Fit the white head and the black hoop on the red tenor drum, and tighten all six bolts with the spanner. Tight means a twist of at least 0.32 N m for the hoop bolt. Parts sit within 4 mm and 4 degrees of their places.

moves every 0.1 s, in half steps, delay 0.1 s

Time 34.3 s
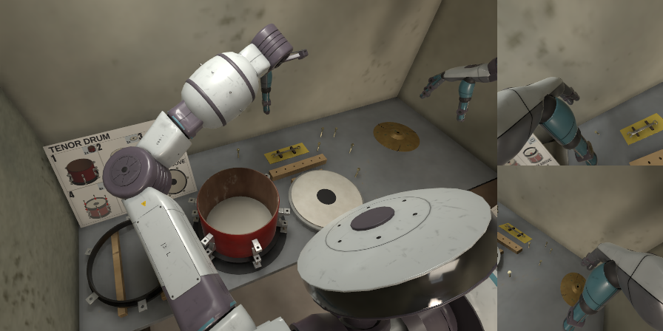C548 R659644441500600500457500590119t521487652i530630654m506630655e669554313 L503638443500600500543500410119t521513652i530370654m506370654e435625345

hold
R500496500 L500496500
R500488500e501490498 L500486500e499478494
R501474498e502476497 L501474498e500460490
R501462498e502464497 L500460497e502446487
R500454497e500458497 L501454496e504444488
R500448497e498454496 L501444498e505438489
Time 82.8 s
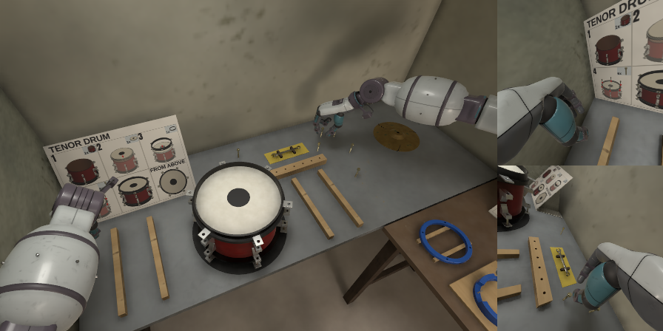C548 R572693461493600502407493536008t522537653i524578655m508555592e682618378 L378686344500600500595500470032t522468653i530416655m506416654e429617223

R500510500t500499500
R500500500
hold
hold
hold
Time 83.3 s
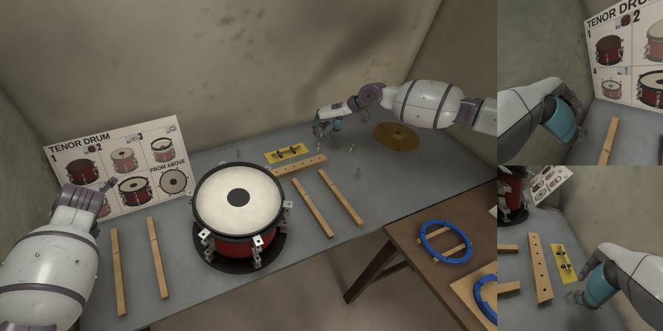C548 R572697462493600502407493537012t521535653i524581655m508555593e681619378 L378686344500600500595500470032t522468653i530416655m506416654e429617223

R499506502500486500500i499500500
R499512502500472500500
R497516503500462500500
R496520503500460500500
R498520504500464500500
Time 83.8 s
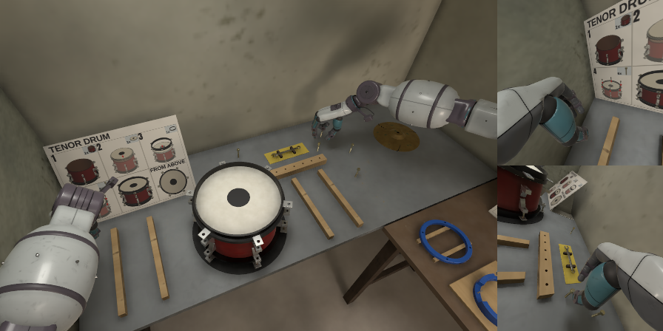C548 R572699462493600501402493517012t521535653i523581655m508555593e677622380 L378686344500600500595500470032t522468653i530416655m506416654e429617223

R499520502498472499500
R497518501498484499500
R498522499
R500524500501498498500
R500522500
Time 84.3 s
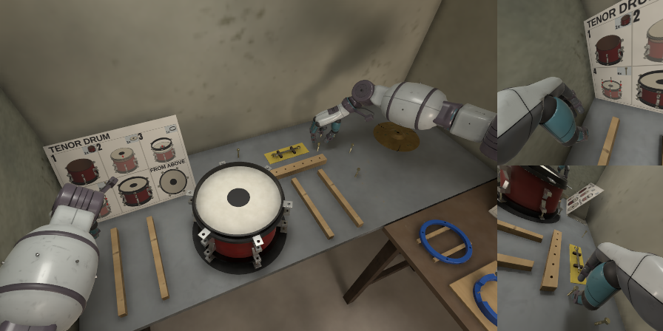C548 R571704462493600500400493500012t521535653i523581655m508555593e671628382 L378686344500600500595500470032t522468653i530416655m506416654e429617223

hold
R500506500
hold
R500500500
Rt500501500i500497500
Rt500505500i501494500
Ri501494500
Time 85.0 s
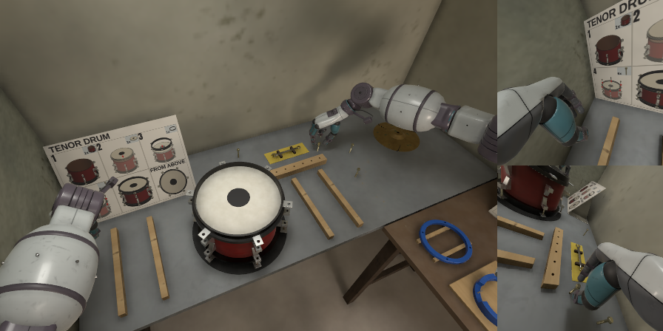C548 R571707462493600500400493499011t521536653i523580655m508555593e670629382 L378686344500600500595500470032t522468653i530416655m506416654e429617223

Ri501493500
Rt500504500i501494500
Rt500504500i501494500
Rt500504500i501494500
Rt500500499i500497499
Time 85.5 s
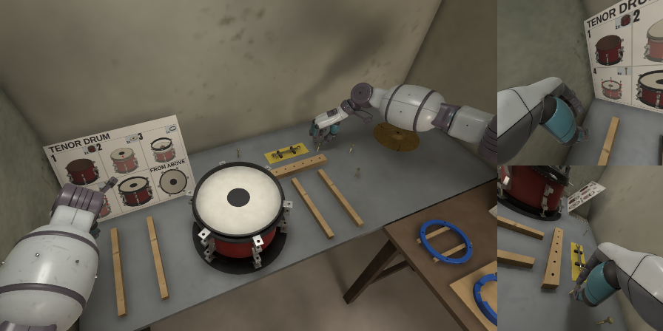C548 R571707462493600500400493499001t521542653i525571656m508555593e670629382 L378686344500600500595500470032t522468653i530416655m506416654e429617223

Rt500503499i500495498m500500498
Rt501507498i501493497m500499496
hold
Rm500500496
Ri501494498m500500496
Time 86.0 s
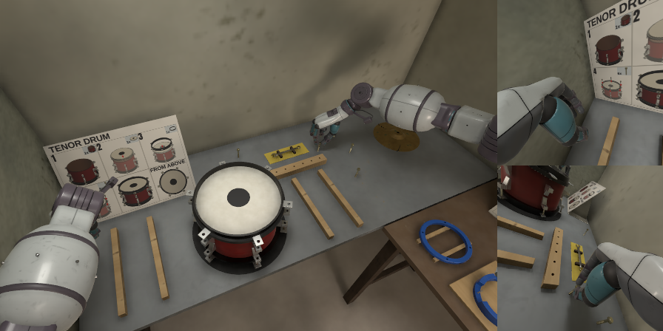C548 R571707462493600500400493499000t521542653i525569655m508554589e670629382 L378686344500600500595500470032t522468653i530416655m506416654e429617223

Rm500500496
Rm500500496
R500500500
R500490500t501505499i501495499m500500496
R500478500i501496499e505486503
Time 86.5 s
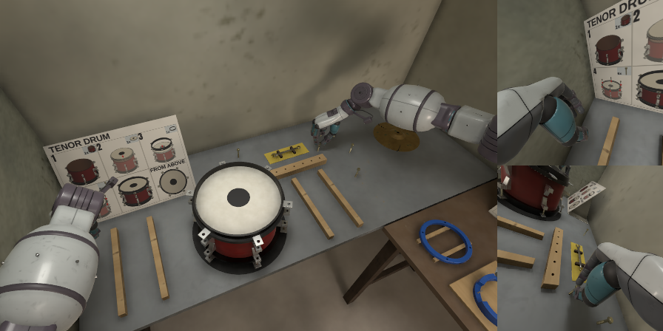C548 R571707462493600500400493499000t521542653i525569655m509554584e670629382 L378686344500600500595500470032t522468653i530416655m506416654e429617223

R502462501t501504499m500501498e508478502
R500448500
R488434488500502500500i500496499m500501501
R472432469500504500500
R457428451500506500500m500500502
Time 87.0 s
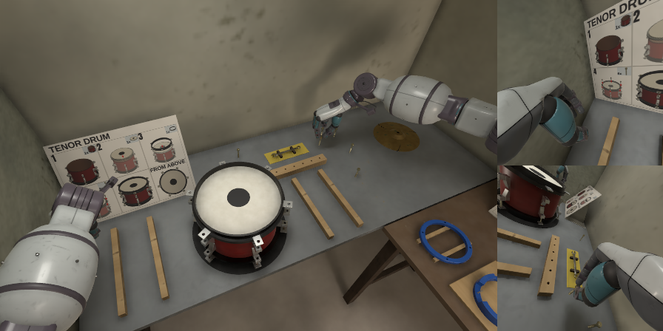C548 R570695460493600500400493500000t521542653i525569655m509555582e672624382 L378686344500600500595500470032t522468653i530416655m506416654e429617223

R447426438499508502500
R441428433499508502500
R443430434497508501500
R441430433498510499500
R441430433500510500500e504478502
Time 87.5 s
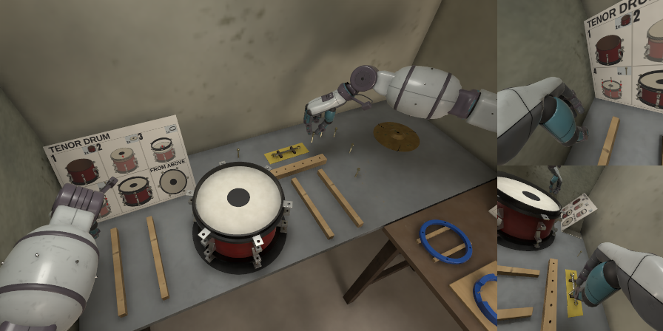C548 R556676444493600500401493508000t521542653i524569655m508555583e677618381 L378686344500600500595500470032t522468653i530416655m506416654e429617223

R440430430499508502500e495480506
R440430430499508502500
R437434431499508502500
R435440430499510502500
R433454425498510499500
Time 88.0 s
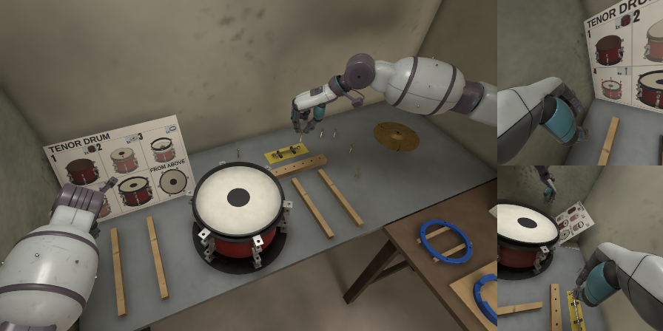C548 R542660428493600501401493515000t521542653i524569655m508555583e675614382 L378686344500600500595500470032t522468653i530416655m506416654e429618223

R430468419498510499500
R427484415500510500500e456508519
R426492413502512501500e449510520
R426498413500512500500e439514522
R426500413500512500500
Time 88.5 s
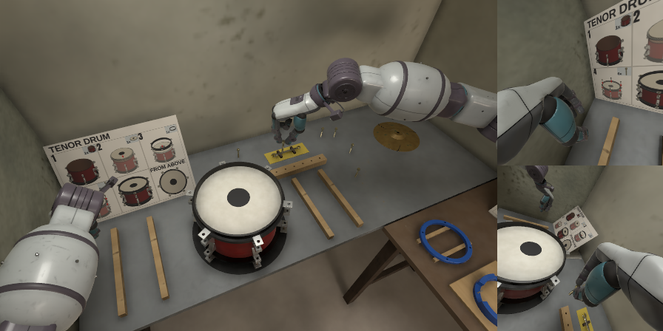C548 R521652404494600502404493526000t521542653i524569655m508555583e665616387 L378686344500600500595500470032t522468653i530416655m506416654e429617223

R427500415500512500500
R428500413499510502500
R428502413499510502500e410518518
R426502413502512501500
R426502413502512501500
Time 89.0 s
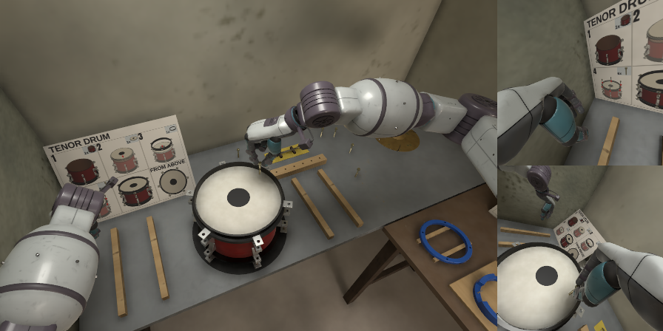C548 R502652382493600502407493536000t521542653i524569655m508555583e645622392 L378686344500600500595500470032t522468653i530416655m506416654e429618223

R426504413500512500500
R426502413500512500500e384516503
R426502413501510498500e379512499
R426500413501510498500e378512492
R427502415500512500500e377514485
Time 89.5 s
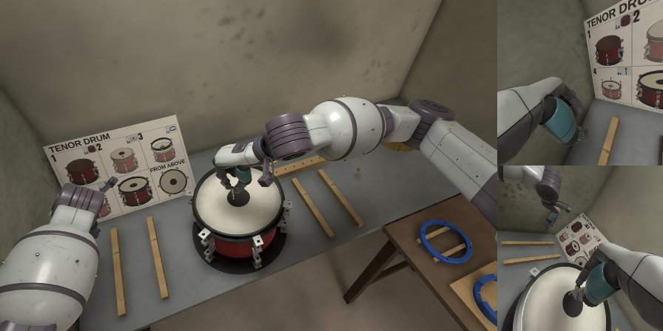C548 R483653359494600503411493546000t521542653i524569655m508555583e615627394 L378686344500600500595500470032t522468653i530416655m506416654e429617223

R430500419502512501500e381510480
R436504424502510501500e392508476
R449506439502508501500
R465514457
R481526478500502500500
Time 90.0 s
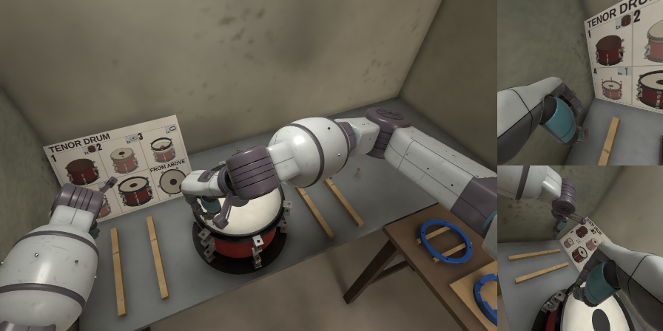C548 R467654340494600504416493554000t521542653i524569655m508555583e587629389 L378686344500600500595500470032t522468653i530416655m506416654e429617223

R493532490
R497524497
R498514499
R500506500
hold
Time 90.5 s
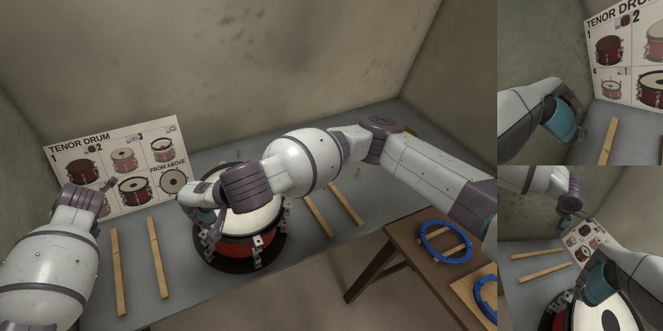C548 R465660338494600504416493554000t521542653i524569655m508555583e583633387 L378686344500600500595500470032t522468653i530416655m506416654e429617223

hold
hold
R498506499
R499510497502502501500
R500510496
R501508498504500502500
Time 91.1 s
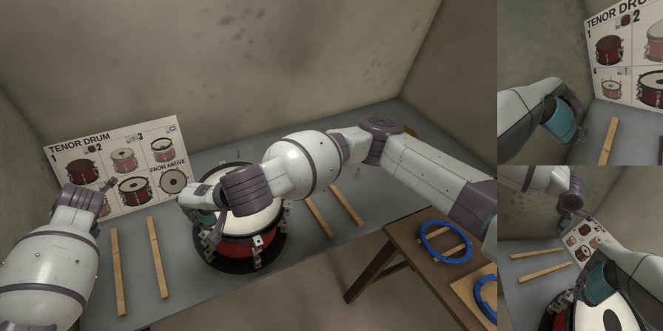C548 R465661338494600505417492555000t521542653i524569655m508555583e583634386 L378686344500600500595500470032t522468653i530416655m506416654e429617223

R502506501
R501506503
R499506502
R499506502
R500510500
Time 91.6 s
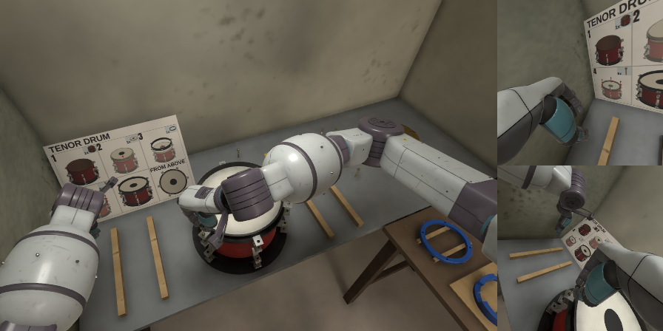C548 R465663338493600506417491555000t521542653i524569655m508555583e584635386 L378686344500600500595500470032t522468653i530416655m506416654e429617223

R500516500e504502502
R500524500e506506501
R500528500e507512499
R500528500e508514497
R500526500e507514499
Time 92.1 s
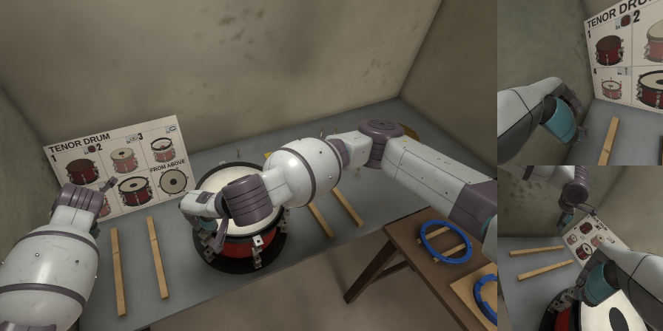C548 R465668338493600506417491555000t521542653i524569655m508555583e585637386 L378686344500600500595500470032t522468653i530416655m506416654e429617223

R500516500
R500512500
hold
hold
hold
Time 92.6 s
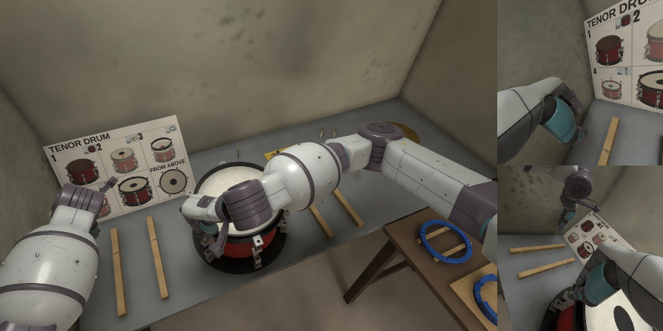C548 R465672338493600506417491555000t521542653i524569655m508555583e586639385 L378686344500600500595500470032t522468653i530416655m506416654e429617223

R502500501495500502500
R501502503492500503500
hold
R500504500
R500504500502500501500
R500504500
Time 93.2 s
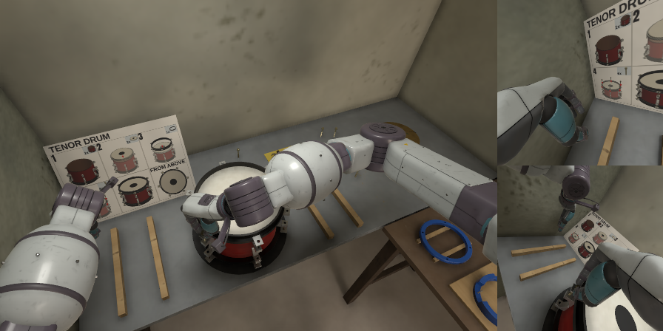C548 R465672338492600502417492555000t521542653i524569655m508555583e587640386 L378686344500600500595500470032t522468653i530416655m506416654e429618223

R500502500
hold
hold
R500504500501500498500
hold
hold
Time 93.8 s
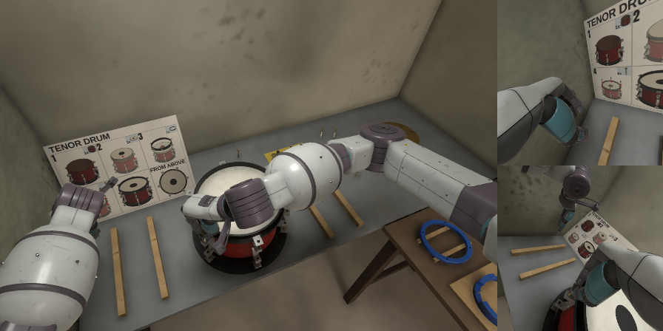C548 R465672338492600503417491555000t521542653i524569655m508555583e587640386 L378686344500600500595500470032t522468653i530416655m506416654e429618223

R500502500t501503499i500498499
Rt500501500i500499500
Rt500499500i500501500
hold
Rt500499500i500501500
Rt500499500i500501500
Rt500496500i499503500
Rt500494500i499507499m500500502
Rt500493500i499508499m500500503
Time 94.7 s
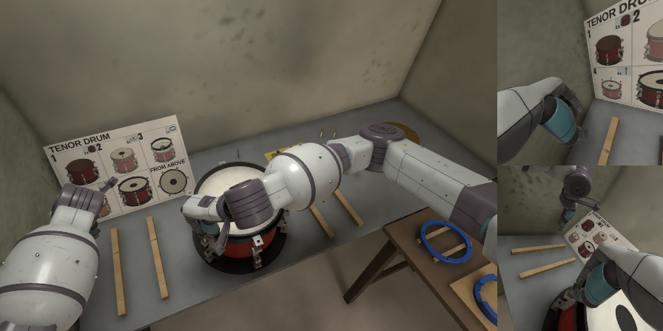C548 R465673338492600504417492555004t521539653i524572655m509555583e587640385 L378686344500600500595500470032t522468653i530416655m506416654e429618223

Rt500497500i499505499
Rt501501500i500502500m500500503
Rt500503500m500500503
Rt500504500
Ri500499500m500500503
Rm500500503
R500496500
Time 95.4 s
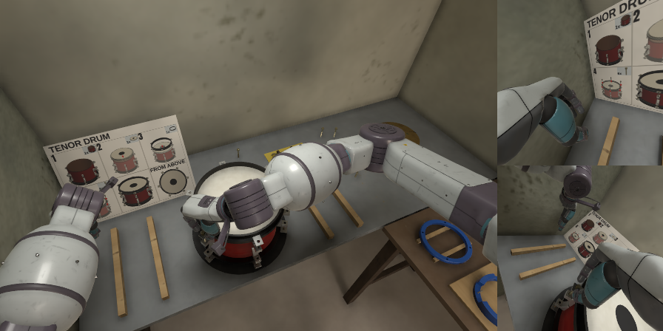C548 R465673338492600504417492555007t521539653i524578655m509555589e587640385 L378686344500600500595500470032t522468653i530416655m506416654e429618223

R500492500m500500502
R501482498
R503474499t500497500i499503500m500499502
R509460509t500496500e505474509
R519452524e519468516
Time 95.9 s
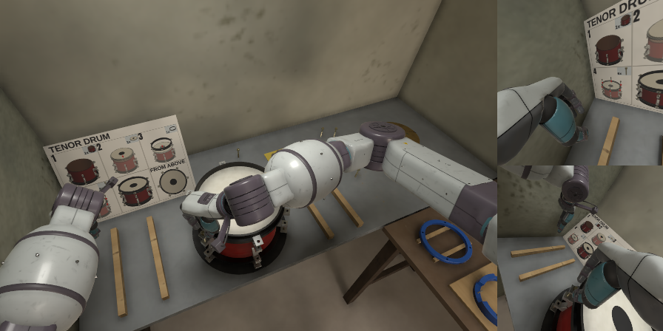C548 R466668338492600504417492555008t521538653i523578655m509554593e586639386 L378686344500600500595500470032t522468653i530416655m506416654e429618223

R538464551i500502500e553474523
R558490573e586486524
R570502588e606488523
R572502591500502500500e611486518
R571502590e610484514
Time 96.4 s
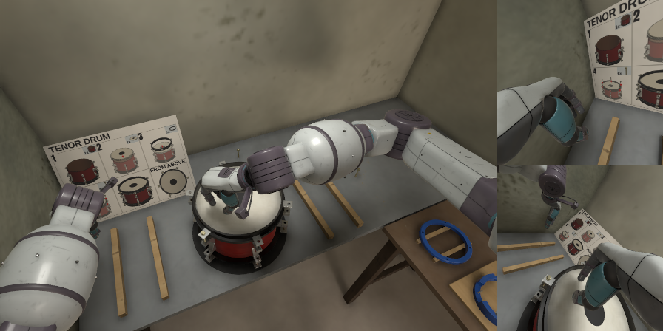C548 R478663354492600504417491555012t521535653i523581655m509554593e603633391 L378686344500600500595500470032t522468653i530416655m506416654e429618223

R569502589e609482509
R568502591e607480503
R570500592498502499500e605476498
R572500591e600476494
R572498591e597476490
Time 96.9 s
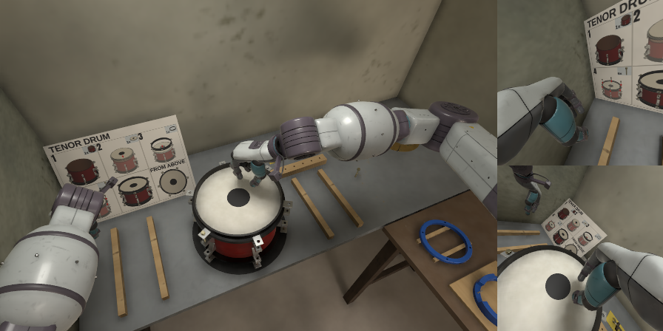C548 R497663378493600504418492556012t521535653i523581655m509554593e631628393 L378686344500600500595500470032t522468653i530416655m506416654e429617223

R572502591e592476488
R571500590500502500500e586474485
R571500590e581474482
R572500591e575474480
R572500591e569476479
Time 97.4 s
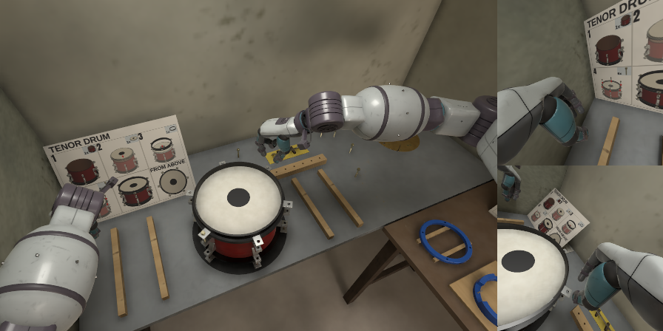C548 R515663402493600504418492557012t521535653i523581655m509554593e654622390 L378686344500600500595500470032t522468653i530416655m506416654e429618223

R570500592500502500500e560476479
R571500590
R571500590
R571504590501502498500
R571508590
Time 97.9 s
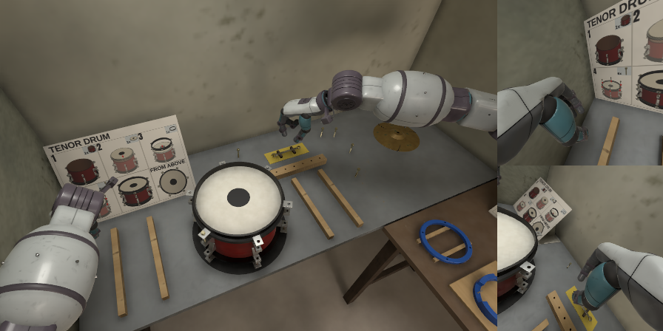C548 R534663426493600504418492557012t521535653i523581655m509554593e670616384 L378686344500600500595500470032t522468653i530416655m506416654e429617223

R570520587
R570530588
R568536587
R567540584e514492493
R563542582500502500500
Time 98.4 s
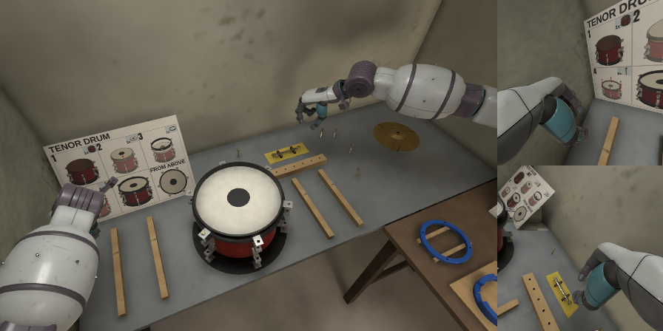C548 R550669447494600504419493558012t521535653i523581655m509554593e678614381 L378686344500600500595500470032t522468653i530416655m506416654e429617223

R565544583
R565546583
R567546584503502499500
R565544583
R561544581
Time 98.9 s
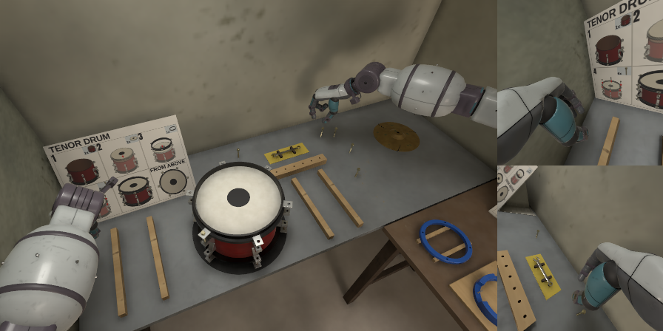C548 R569682471494600504419493559012t521535653i523581655m509554593e679615380 L378686344500600500595500470032t522468653i530416655m506416654e429617223

R553546571
R542550557
R524552533e481514509
R509548513
R503528503
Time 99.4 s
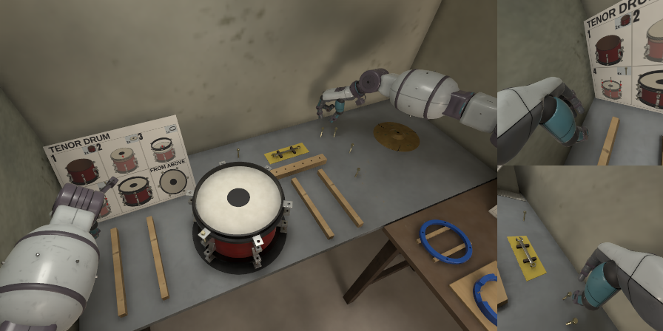C548 R579694486494600504419493559012t521535653i523581655m509554593e673620382 L378686344500600500595500470032t522468653i530416655m506416654e429617223

hold
hold
hold
R498508499500514500500t500501500i500499500
R497514501500526500500t500503500i500498500m500500499
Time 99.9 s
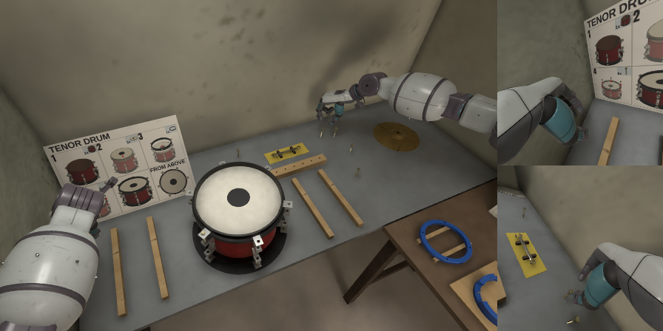C548 R580697486494600504419493559012t521535653i523581655m509554593e673621383 L378686344500600500595500470032t522468653i530416655m506416654e429617223

R498520499500532500500t500501500i500499500m500501500
R500520500500534500500
R497520501500530500500t500499500i500501500
R497520501500522500500
R499522502m500499500
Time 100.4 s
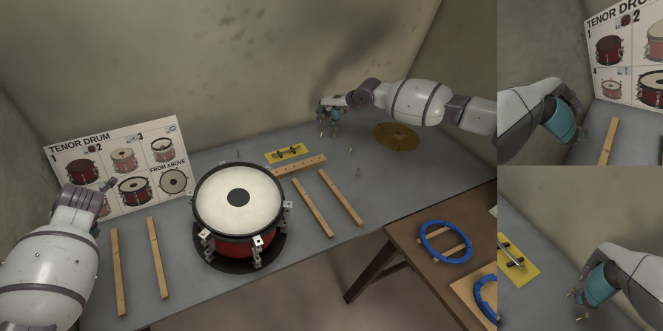C548 R579701486495600505438493578011t521536653i523580655m509555593e674621382 L378686344500600500595500470032t522468653i530416655m506416654e429617223

R499522502503504499500
R499522502
R498520499
R500512500500500500500
R500506500
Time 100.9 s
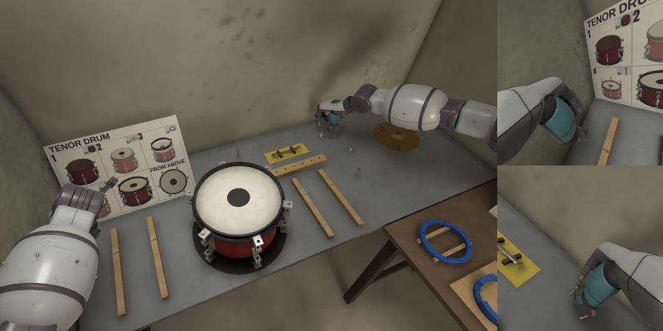C548 R579707486496600506442493581011t521536653i523580655m509554593e672623382 L378686344500600500595500470032t522468653i530416655m506416654e429617223

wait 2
Rt500501500i500499500
Rt500504500i500496500
hold
Rt500504500i500496500
Rt500504500i500496500
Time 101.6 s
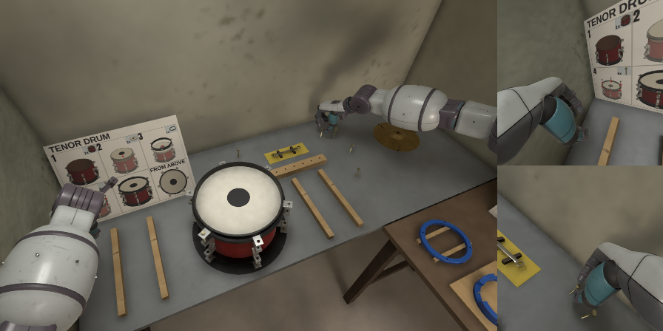C548 R579708486496600506442493581007t521539653i523578655m509554593e672623382 L378686344500600500595500470032t522468653i530416655m506416654e429617223

Rt500504500i500496500
Rt500504500i501496500
Rt500504500i501495500
Rt500499500i500499500
Rt500503499i500497499m500500499
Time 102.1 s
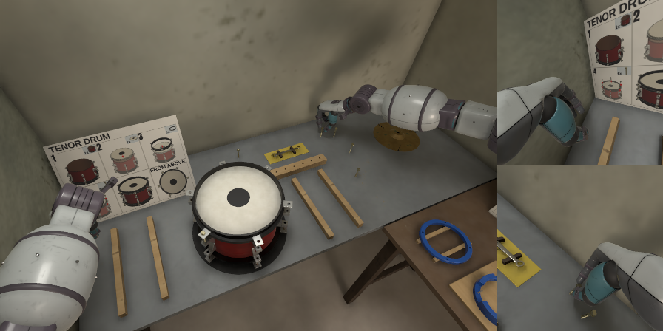C548 R579708486496600506442493581000t521543653i524573655m509554593e672623382 L378686344500600500595500470032t522468653i530416655m506416654e429617223

Rt501506498i501494498m500499496
Rt501507498
Rt501507498i501494498m500500496
R500498500m500500496
R500490500t500505499i500495499m500500496
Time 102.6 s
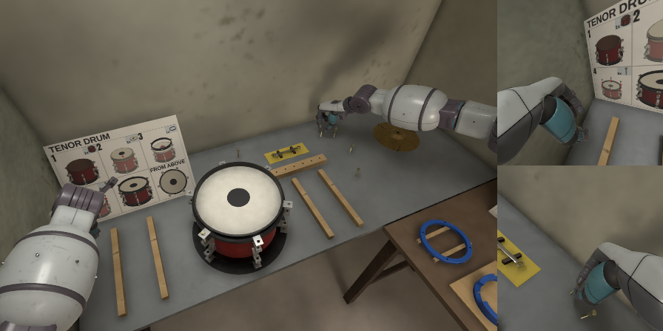C548 R579707486496600506442493581000t521544653i524572655m509553589e672623382 L378686344500600500595500470032t522468653i530416655m506416654e429617223

R500480500i500496499m500500496
R500464500t501503499m500500496
R499452497i500497499m500501497
R492444479500502500500t501503499
R481444456500504500500
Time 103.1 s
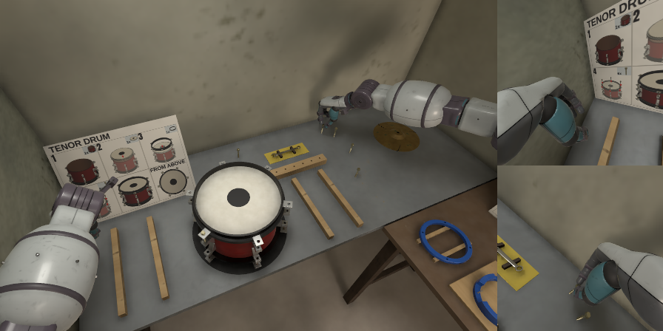C548 R579701486496600506442493581000t521544653i524571655m509554583e674621382 L378686344500600500595500470032t522468653i530416655m506416654e429617223

R471452429498508499500
R463462410498510499500m500500501
R457468403500510500500
R457468403500508500500e519480491
R454468404498508499500e511482496
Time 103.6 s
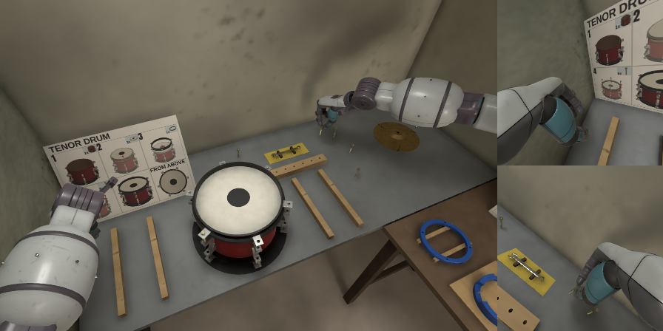C548 R573690470496600506447493584000t521544653i524571655m509554583e682615379 L378686344500600500595500470032t522468653i530416655m506416654e429617223

R455466402498510499500
R455466402498510499500
R458466401498510499500
R456466400498510499500
R456468400498510499500
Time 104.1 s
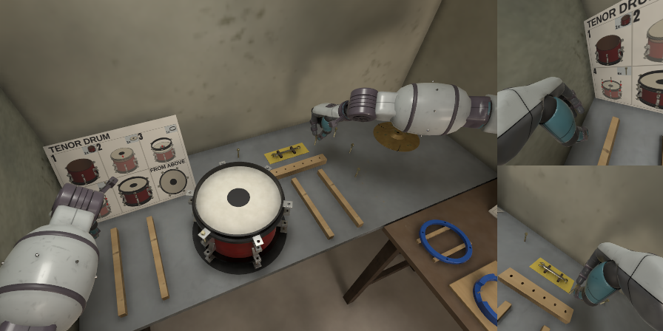C548 R560680442497600507456492589000t521544653i524571655m509554583e683613378 L378686344500600500595500470032t522468653i530416655m506416654e429618223

R456468400498508499500
R458468401496508498500
R456468400496510498500e461512522
R455468402498510499500e453514525
R453468401498510499500e441520528
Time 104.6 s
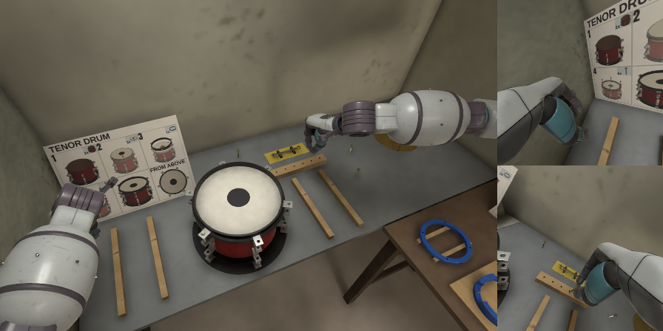C548 R550671416497600507464492593000t521544653i524571655m509554583e678615381 L378686344500600500595500470032t522468653i530416655m506416654e429618223

R453470401499510497500e430524532
R453468401499510497500
R453466401499510497500
R456468400497508497500
R455468402497508497500e389522530
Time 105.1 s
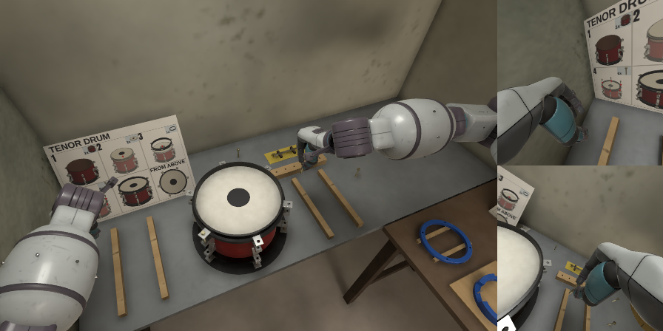C548 R538662391497600508473492596000t521544653i524571655m509554583e660621388 L378686344500600500595500470032t522468653i530416655m506416654e429618223

R456468405499510497500e382514527
R459472413499510497500e384490526
R466484427499506497500e405474520
R475498444499504497500e429460515
R485514466e458458509
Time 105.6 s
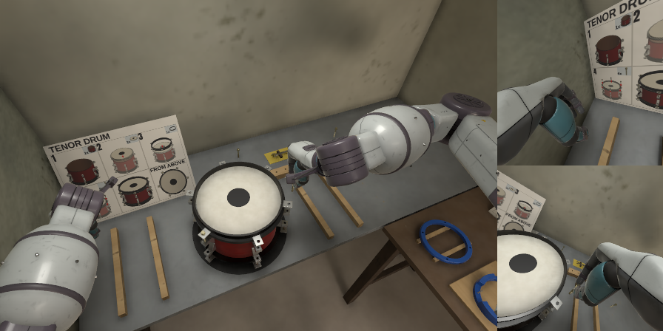C548 R529655368497600508480492598000t521544653i524571655m509554583e633622394 L378687344500600500595500470032t522468653i530416655m506416654e429618223

R493526486e484466506
R500524496e497478503
R500514500498500499500e501482503
R500506500e502484501
R500504500e502484501
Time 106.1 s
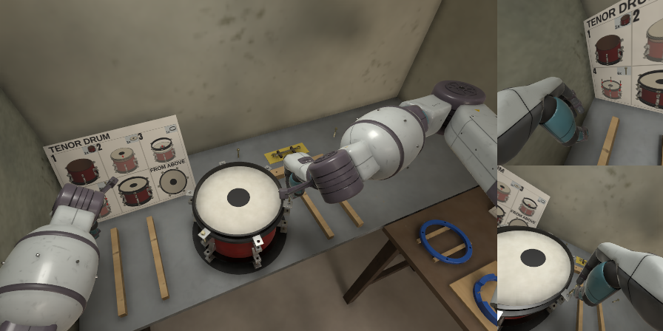C548 R527659363498600507481492598000t521544653i524571655m509554583e628614396 L378686344500600500595500470032t522468653i530416655m506416654e429618223

Re502488501
hold
hold
hold
R499504497e496494500
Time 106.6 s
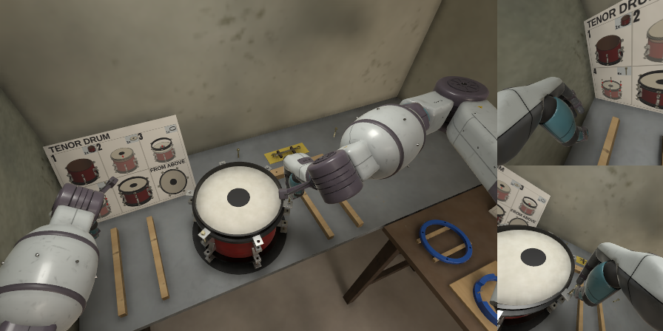C548 R527660363498600507481493598000t521544653i524571655m509554583e628612396 L378686344500600500595500470032t522468653i530416655m506416654e429617223

R499508493e493488501
R498508495e493486501
R499506497502500501500e497488501
R502506501e500492500
R501506503e502496501
